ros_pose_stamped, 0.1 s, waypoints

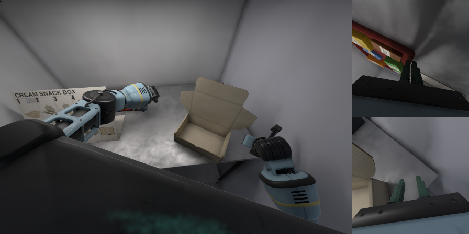R 499 -244 82, 58 -12 -81, -20 -98 0, 30. L 582 462 24, -7 68 -73, -87 -40 -28, 5. Base. Head 18 50. Camera 129 24 604, 61 20 -77, 31 -95 0
right_pose: {position: {x: 0.4987, y: -0.2437, z: 0.0818}, orientation: {x: 0.946, y: -0.095, z: 0.307, w: 0.032}}
right_gripper: {position: 0.0303}
left_pose: {position: {x: 0.5816, y: 0.4619, z: 0.0237}, orientation: {x: -0.807, y: 0.460, z: 0.217, w: 0.300}}
left_gripper: {position: 0.0051}
base: {forward: 0.0000, left: 0.0000, turn_left: 0.000}
head: {pan: 0.313, tilt: 0.871}

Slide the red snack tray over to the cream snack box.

right_pose: {position: {x: 0.4985, y: -0.2436, z: 0.0817}, orientation: {x: 0.945, y: -0.095, z: 0.311, w: 0.031}}
left_pose: {position: {x: 0.5948, y: 0.4338, z: 0.0237}, orientation: {x: -0.806, y: 0.458, z: 0.211, w: 0.311}}
left_gripper: {position: 0.0000}
base: {forward: -0.0005, left: -0.0001, turn_left: 0.000}
head: {pan: 0.298, tilt: 0.874}
